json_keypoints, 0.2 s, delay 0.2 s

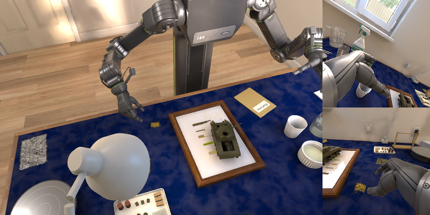R 365 -400 74, 22 57 -79, 94 -33 3, 27, tips 12 12 105, 13 67 105, 5 37 62, -8 34 55, -18 33 50. L 517 171 224, 39 -86 -32, -91 -42 1, 81, tips 13 10 103, 18 -89 104, 3 -89 105, -11 -90 102, -24 -88 86. Camera 969 -444 780, -65 14 -75, 26 96 -5
{"right": {"points": [338.5, -468.1, 169.3, 343.0, -392.5, 73.3, 387.3, -407.9, 74.7], "thumb": [12.5, 12.0, 104.8], "index": [12.9, 66.6, 105.2], "middle": [5.3, 36.5, 62.4], "ring": [-8.4, 33.8, 55.4], "little": [-18.2, 32.9, 49.9]}, "left": {"points": [469.8, 274.8, 262.9, 470.8, 150.4, 224.7, 562.3, 192.2, 223.4], "thumb": [12.6, 10.3, 103.3], "index": [17.8, -89.0, 104.3], "middle": [3.3, -89.5, 105.3], "ring": [-10.6, -90.1, 102.1], "little": [-23.6, -87.9, 85.7]}}

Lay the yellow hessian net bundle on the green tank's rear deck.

{"right": {"points": [335.0, -465.6, 160.2, 339.1, -390.5, 63.8, 383.4, -405.8, 65.2], "thumb": [12.2, 11.9, 104.9], "index": [13.0, 66.8, 105.2], "middle": [5.3, 36.5, 62.5], "little": [-18.1, 32.9, 50.0]}, "left": {"points": [469.9, 274.8, 262.7, 471.0, 150.4, 224.5, 562.5, 192.3, 223.3]}}
